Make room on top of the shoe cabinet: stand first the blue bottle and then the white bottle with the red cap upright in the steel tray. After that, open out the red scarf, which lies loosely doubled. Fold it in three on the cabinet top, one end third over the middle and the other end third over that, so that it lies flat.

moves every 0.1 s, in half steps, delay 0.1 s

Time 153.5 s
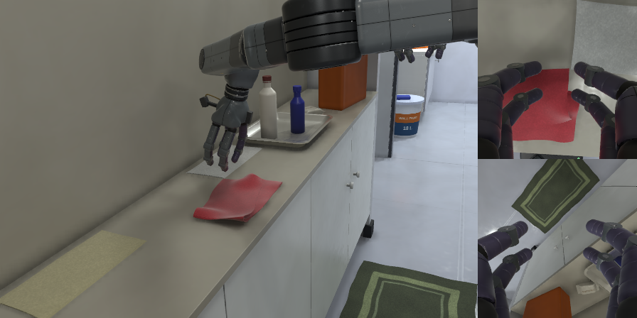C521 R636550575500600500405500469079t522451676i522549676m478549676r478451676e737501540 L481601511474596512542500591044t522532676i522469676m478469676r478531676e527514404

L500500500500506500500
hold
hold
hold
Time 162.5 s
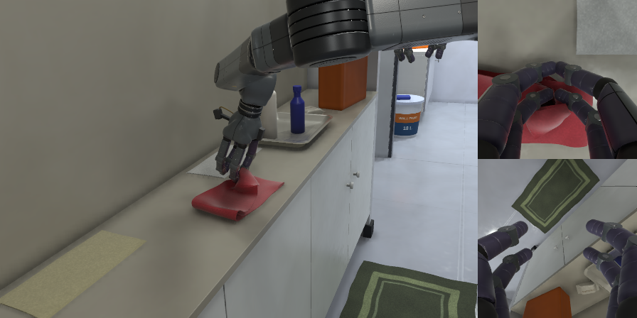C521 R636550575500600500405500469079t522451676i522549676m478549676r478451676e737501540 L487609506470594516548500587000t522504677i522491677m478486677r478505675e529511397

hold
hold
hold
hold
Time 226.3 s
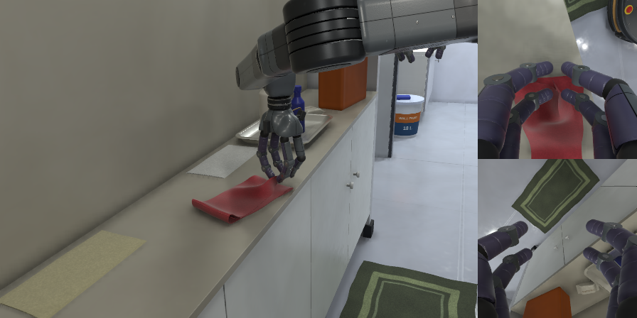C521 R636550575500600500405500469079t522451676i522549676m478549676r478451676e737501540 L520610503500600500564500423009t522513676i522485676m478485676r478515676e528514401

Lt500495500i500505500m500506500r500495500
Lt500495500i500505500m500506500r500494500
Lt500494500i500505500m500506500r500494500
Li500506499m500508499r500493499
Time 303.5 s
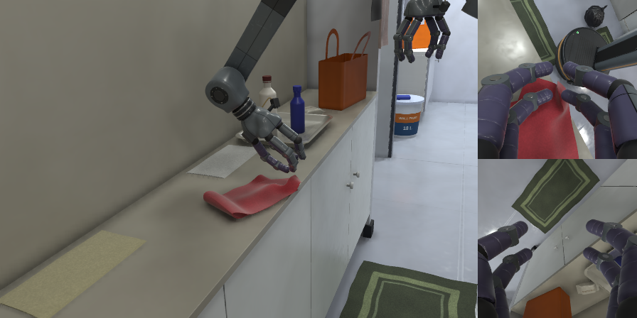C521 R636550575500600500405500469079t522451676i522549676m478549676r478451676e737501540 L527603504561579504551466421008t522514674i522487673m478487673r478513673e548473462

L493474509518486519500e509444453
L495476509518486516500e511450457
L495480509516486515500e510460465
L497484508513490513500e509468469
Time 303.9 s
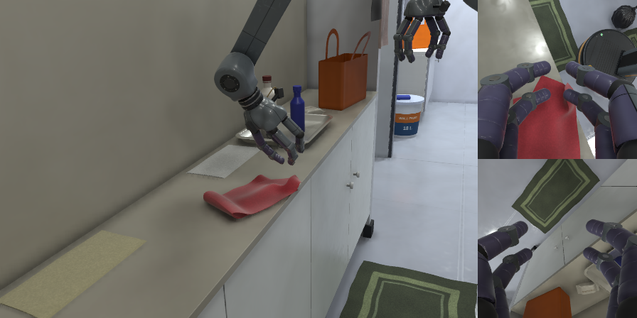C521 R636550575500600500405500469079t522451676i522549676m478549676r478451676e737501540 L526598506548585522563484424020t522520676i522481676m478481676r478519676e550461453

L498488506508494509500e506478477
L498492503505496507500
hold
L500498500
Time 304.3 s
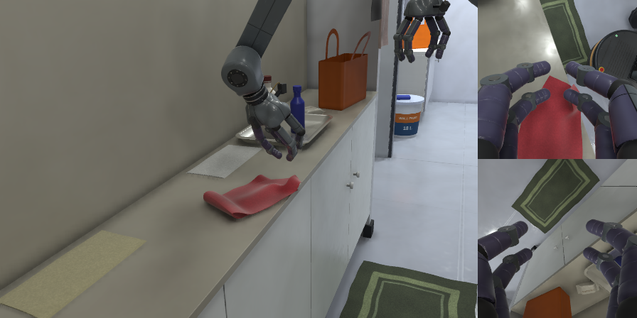C521 R636550575500600500405500469079t522451676i522549676m478549676r478451676e737501540 L525595508541586529567493426020t522520676i522481676m478481676r478519676e551456448

hold
hold
L500498500503496502500t500494500i500505500m500504500r500495500
L501498498508494503500
L504496495512490507500m500505500r500495500
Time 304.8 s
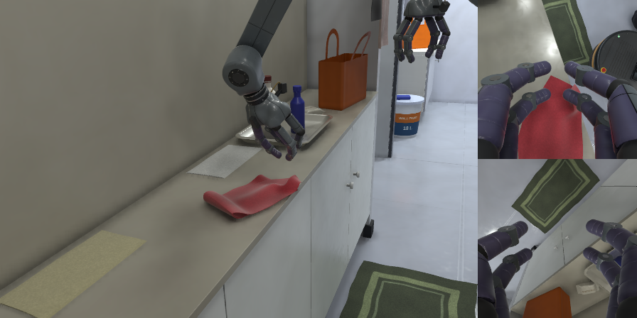C521 R636550575500600500405500469079t522451676i522549676m478549676r478451676e737501540 L525595508540587530568494427018t522518676i522482676m478481676r478518676e552455447

L502494497517486511500t500497499i500504499m500503499r500497499
L504494495520484513500t500493498i500509497m500509497r500491497
L504494495523482516500t499500500i500501500m500501500r500500501
L504496495523480516500t500502501i500498501r500502501
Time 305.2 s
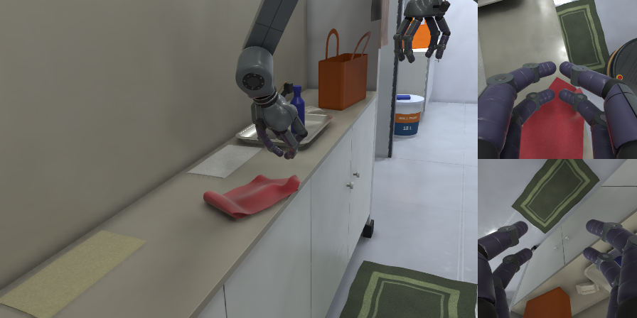C521 R636550575500600500405500469079t522451676i522549676m478549676r478451676e737501540 L525594507528584546575510435000t522510675i522490674m478489674r478510674e551451438

L502496494523480516500
L504496495526480516500
L504496498526480516500
L502498497522482515500e479540401
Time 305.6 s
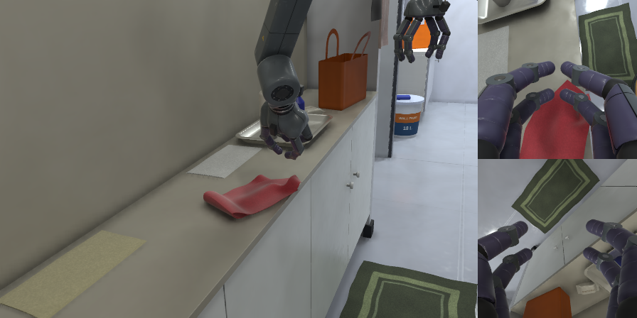C521 R636550575500600500405500469079t522451676i522549676m478549676r478451676e737501540 L525593507510576565582531451007t522513676i522487676m478487675r478513676e547452417

L502498497517486511500
L504500498515488510500
L503500500513490510500
L500500497509492507500
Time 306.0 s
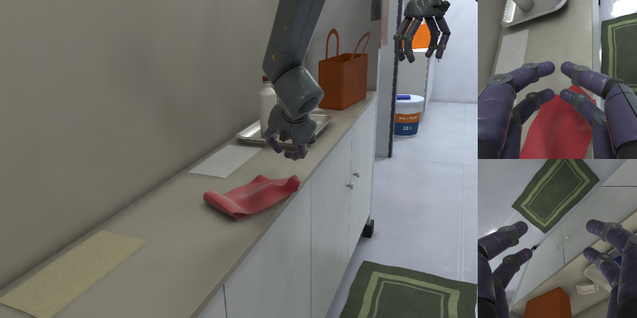C521 R636550575500600500405500469079t522451676i522549676m478549676r478451676e737501540 L525593507496567574583543465007t522513676i522487676m478487675r478514676e543463396

L501500498508494503500
L504500501508494503500
L500500500506494505500
L498500499506494505500
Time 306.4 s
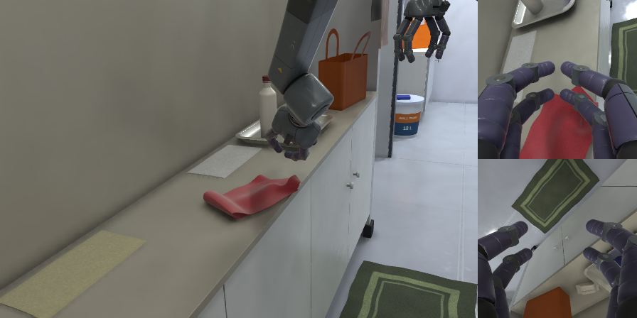C521 R636550575500600500405500469079t522451676i522549676m478549676r478451676e737501540 L525592507490562578583549472007t522513676i522487676m478487675r478514676e541473384

L503500500508494503500
L503500500508494506500
L501500498508494506500
L502500501508494503500
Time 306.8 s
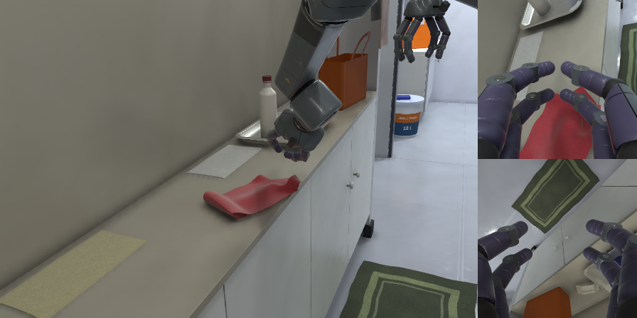C521 R636550575500600500405500469079t522451676i522549676m478549676r478451676e737501540 L525592507484558580582553478007t522513676i522487676m478487675r478514676e542484374

L503500502508494503500
L503500500506494505500
L501500498506494505500
L502500501506494505500
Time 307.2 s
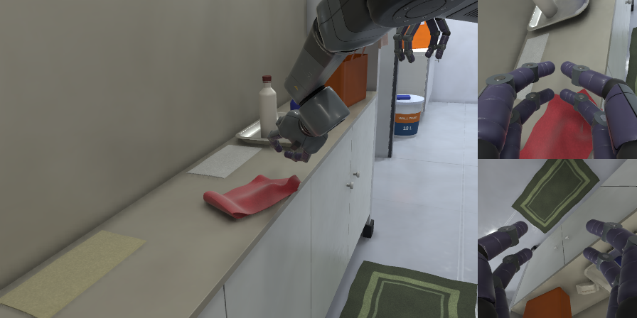C521 R636550575500600500405500469079t522451676i522549676m478549676r478451676e737501540 L525592507479553582581557485007t522513676i522487676m478487675r478514676e544495366

L502498504500490497500
L501498506491484485500e489488517
L502500507485480478500
L501500508483480476500
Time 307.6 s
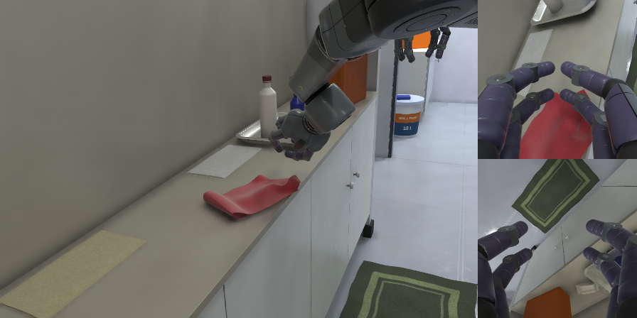C521 R636550575500600500405500469079t522451676i522549676m478549676r478451676e737501540 L525592508474556579585551491007t522513676i522487676m478487675r478514676e544498365

L501502508481482475500
L501504508481482475500
L500506510481482475500
L498506512481482475500
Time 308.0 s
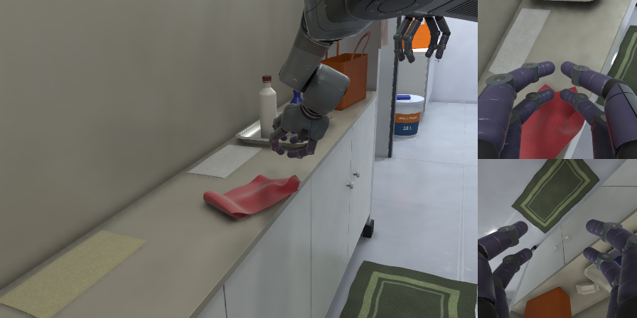C521 R636550575500600500405500469079t522451676i522549676m478549676r478451676e737501540 L525593509475569568593536497007t522513676i522487676m478487675r478514676e540493373

L500508513481482475500
L501510511483482476500
L500510510483480476500
L498508509481480475500
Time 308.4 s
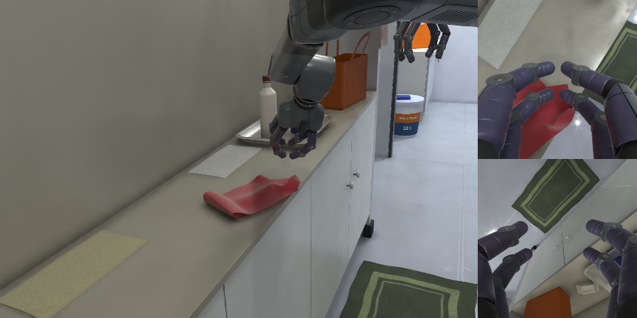C521 R636550575500600500405500469079t522451676i522549676m478549676r478451676e737501540 L525596511482583552598516509007t522513676i522487676m478487675r478514676e536497379

L497508510481482475500
L498510512481482475500
L500510510481482475500
L499510507483482476500
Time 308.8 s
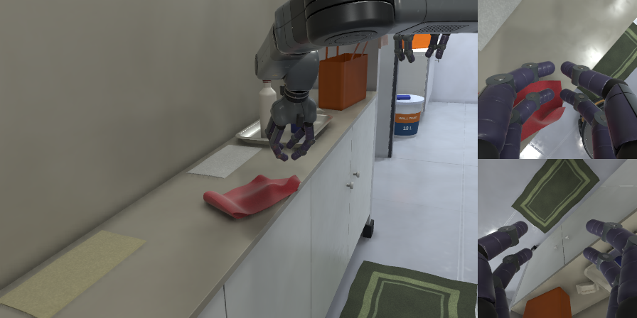C521 R636550575500600500405500469079t522451676i522549676m478549676r478451676e737501540 L526599513493592537598499522007t522513676i522487676m478487675r478514676e532503387

L498508506483482479500
L498510506485486483500
L499516507492490488500
L499526507495494493500
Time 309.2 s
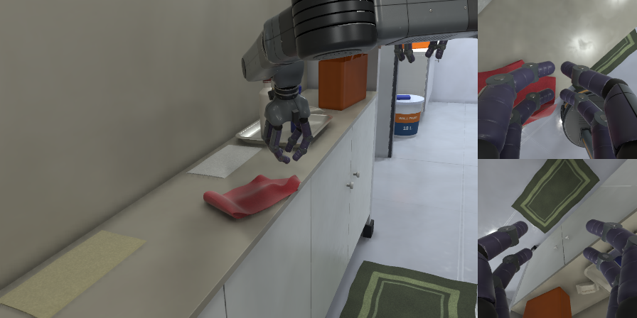C521 R636550575500600500405500469079t522451676i522549676m478549676r478451676e737501540 L525601514503596526593488534007t522513676i522487676m478487675r478514676e529508394

L499536504
L500540503
L500538500
L503530500
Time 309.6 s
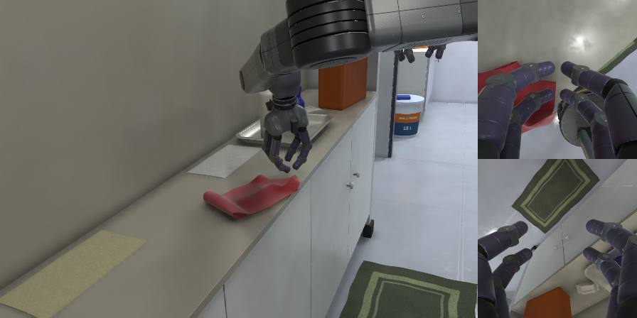C521 R636550575500600500405500469079t522451676i522549676m478549676r478451676e737501540 L525609515504597524592487536007t522513676i522487676m478487675r478514676e529512398

L500518500
hold
hold
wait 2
L501500498
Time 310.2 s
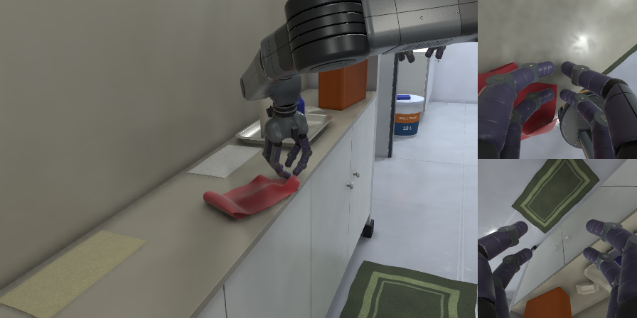C521 R636550575500600500405500469079t522451676i522549676m478549676r478451676e737501540 L525612515504597525592487536007t522513676i522487676m478487675r478514676e528513399

L501502498
L500502500
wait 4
L500502500
hold
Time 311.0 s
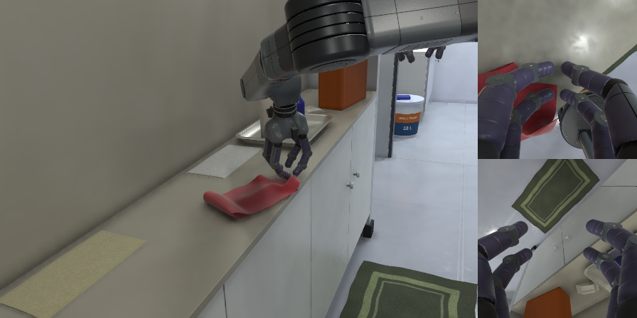C521 R636550575500600500405500469079t522451676i522549676m478549676r478451676e737501540 L525612515504597525592487536007t522513676i522487676m478487675r478514676e528513399

L501502498
hold
L500502500
hold
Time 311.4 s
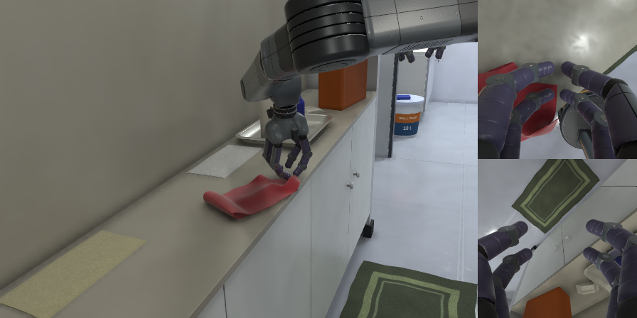C521 R636550575500600500405500469079t522451676i522549676m478549676r478451676e737501540 L525613515504597525592487536007t522513676i522487676m478487675r478514676e528513399

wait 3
L501500498
L501502498
hold
L500502500
hold
Lm500499501
L502502501
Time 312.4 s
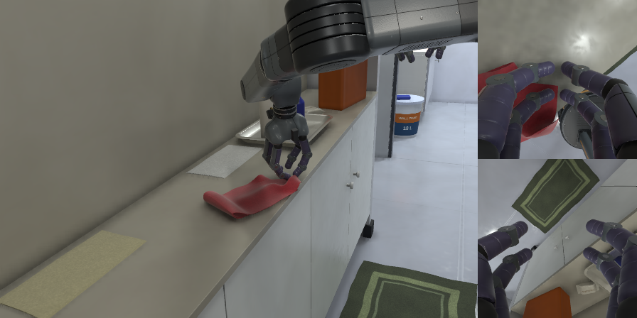C521 R636550575500600500405500469079t522451676i522549676m478549676r478451676e737501540 L525613515504597525592487536007t522513676i522487676m478487675r478514676e528513399

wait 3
L498502503500496500500
L494502508501492498500m500498502
L490502513501490498500
L489502514500490500500
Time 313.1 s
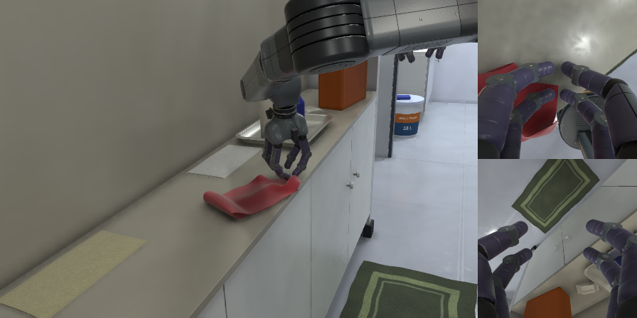C521 R636550575500600500405500469079t522451676i522549676m478549676r478451676e737501540 L525613515504597525592487538007t522513676i522487676m478488675r478514676e528514399

L488502516500488500500m500496502
L486502514500488500500
L486502514500488500500
L488500516500488500500m500495501
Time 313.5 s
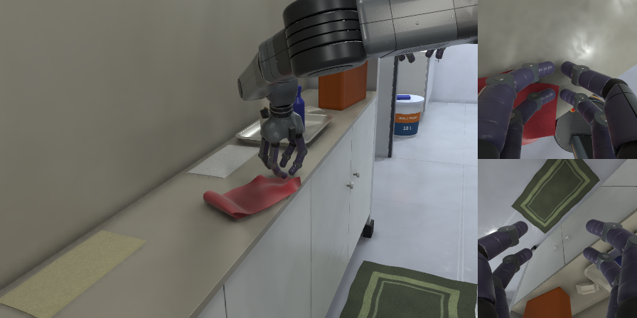C521 R636550575500600500405500469079t522451676i522549676m478549676r478451676e737501540 L522613518502597524588486546007t522513676i522487676m478488676r478514676e528516402

L486500514500488500500
L486502514502488501500m500495501
L487502513502486501500
L487502513502486501500
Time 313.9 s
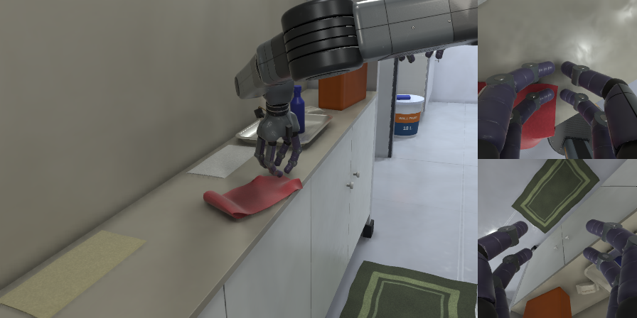C521 R636550575500600500405500469079t522451676i522549676m478549676r478451676e737501540 L519613521500597524583486554007t522513676i522487676m478486676r478514676e528517404

L486502512500488500500
L486502512500488500500
L487502510502488501500
L491502508502490501500
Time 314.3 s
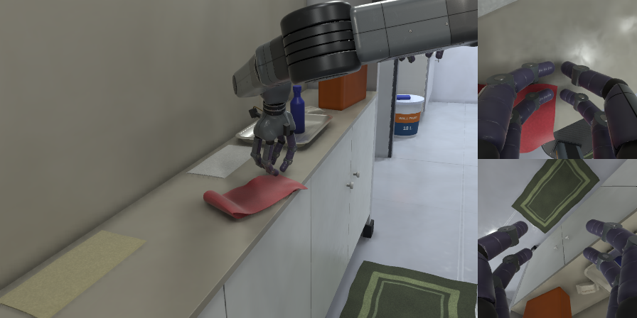C521 R636550575500600500405500469079t522451676i522549676m478549676r478451676e737501540 L517613523498597524578486561007t522513676i522487676m478486676r478514676e527519407

L495502506m500498502
L498502503500498500500
hold
Lm500498501
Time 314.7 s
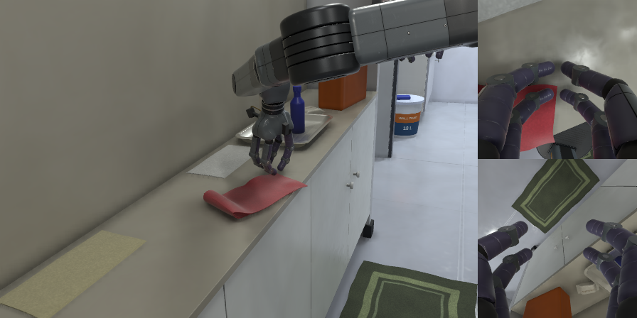C521 R636550575500600500405500469079t522451676i522549676m478549676r478451676e737501540 L515613525497597524574486566007t522513676i522487676m478486676r478514676e527519408

L500500500500500500500
L500492500
L499482502
L500468500502500501500m500500499
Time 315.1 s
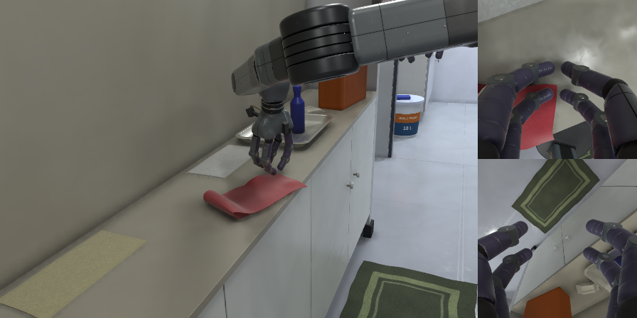C521 R636550575500600500405500469079t522451676i522549676m478549676r478451676e737501540 L515613525497597524574486566007t522513676i522487676m478485677r478514676e527519408

L500456497t500502500i500498500m500500499r500502500
L496454486498500499500t500511500i500489500m500491499r500510500
L493458474494500498500t500519500i500481500m500483500r500518500
L486460456487500497500t500524500i500475500m500476500r500524500
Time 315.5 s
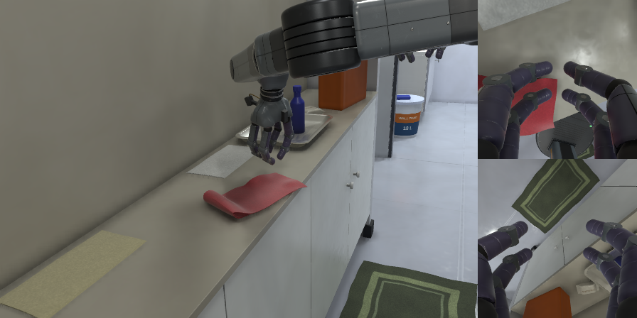C521 R636550575500600500405500469079t522451676i522549676m478549676r478451676e737501540 L514603523497597523574487566021t522521676i522481676m478480676r478519676e527517405

L483458441481502498500t500520500i500478500m500479500r500522500
L481456434481502498500
L481456434481500498500
L482462439482500496500m500497500
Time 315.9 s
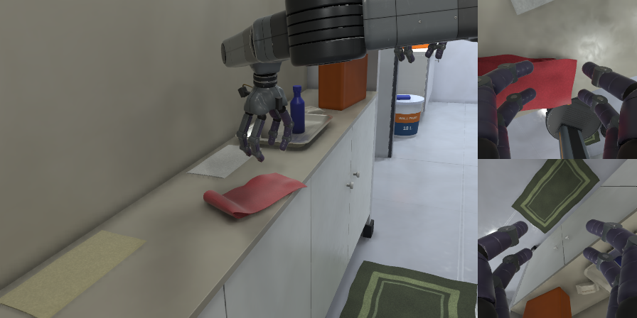C521 R636550575500600500405500469079t522451676i522549676m478549676r478451676e737501540 L510594510498599512575494566068t522544676i522457676m478457676r478543676e528512399

L485470452485500496500
L489478466487500497500
L493484477491500498500
L496492486
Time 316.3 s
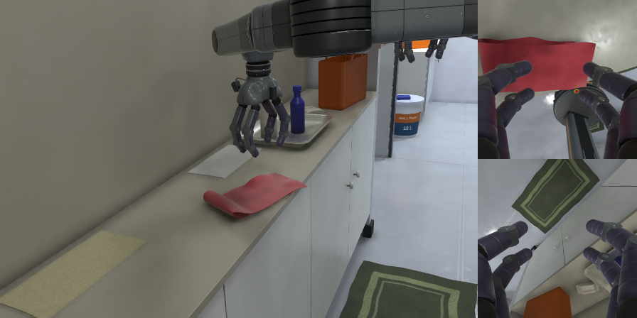C521 R636550575500600500405500469079t522451676i522549676m478549676r478451676e737501540 L507588500500600502575499567069t522544676i522456676m478455676r478544676e529509396

L498496496497500500500
hold
L500500500
hold
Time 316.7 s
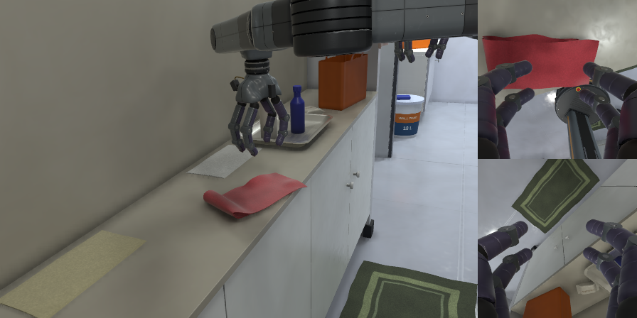C521 R636550575500600500405500469079t522451676i522549676m478549676r478451676e737501540 L507587499500600500574500567069t522544676i522456676m478455676r478544676e529508395

L497510495501500498500
L493524489504500495500
L485538483508500493500
L480550477510500490500
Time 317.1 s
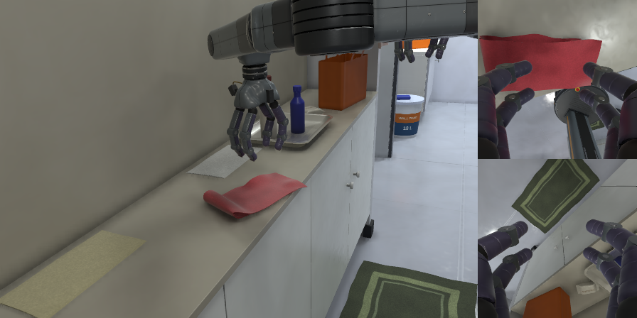C521 R636550575500600500405500469079t522451676i522549676m478549676r478451676e737501540 L506591497502600502574497567070t522544676i522456676m478455676r478544676e529508395

L480556474512500489500
L478558473512502489500
L479552475510502490500
L479544475510500490500
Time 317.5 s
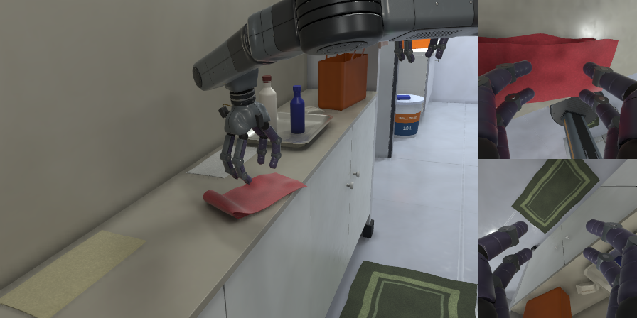C521 R636550575500600500405500469079t522451676i522549676m478549676r478451676e737501540 L502601493509599509574487566070t522544676i522456676m478455676r478544676e530506391

L476532476
L476518476
L476510476500500500500
L476508476
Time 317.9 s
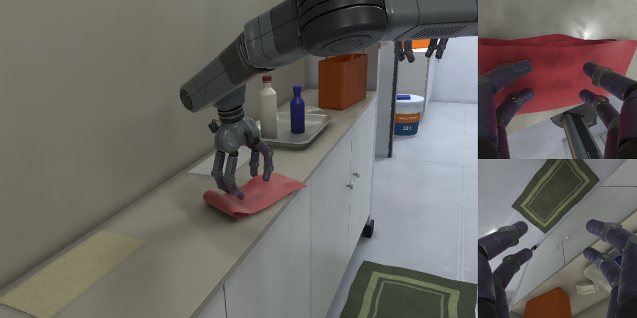C521 R636550575500600500405500469079t522451676i522549676m478549676r478451676e737501540 L497609488514598513574481565070t522544676i522456676m478455676r478544676e531505390

L476506479
L476504479
L476504479
L478502480
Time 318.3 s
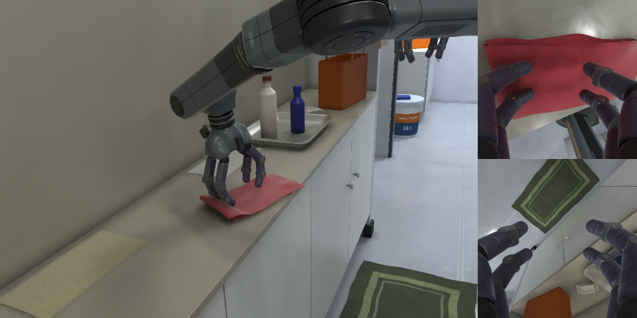C521 R636550575500600500405500469079t522451676i522549676m478549676r478451676e737501540 L491610482514598513574481565070t522544676i522456676m478455676r478544676e531505389

L479502481
L479504481
L479504481
L481502482
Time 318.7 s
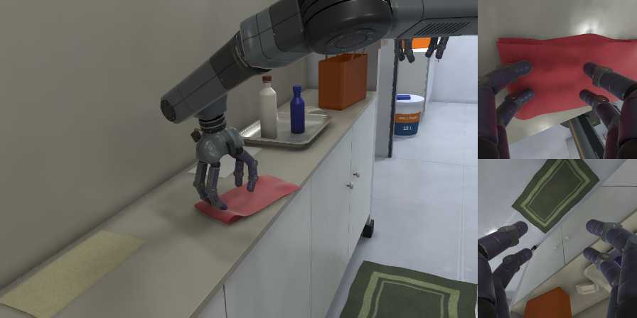C521 R636550575500600500405500469079t522451676i522549676m478549676r478451676e737501540 L486611478514598513574481565070t522544676i522456676m478455676r478544676e531504388

L489502488
hold
L500500500
hold
hold
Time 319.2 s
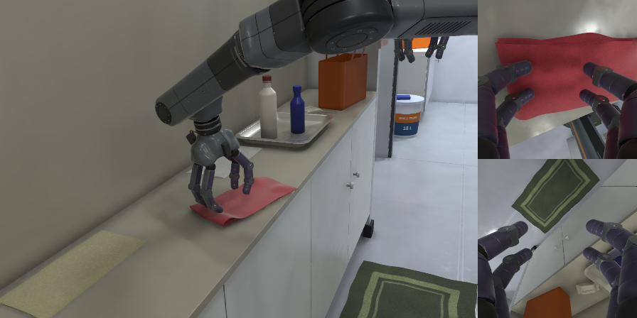C521 R636550575500600500405500469079t522451676i522549676m478549676r478451676e737501540 L484611476514598513574481565069t522544676i522456676m478456676r478544676e531504388

L500492497
L497486490m500500499
L493486487
L490492484
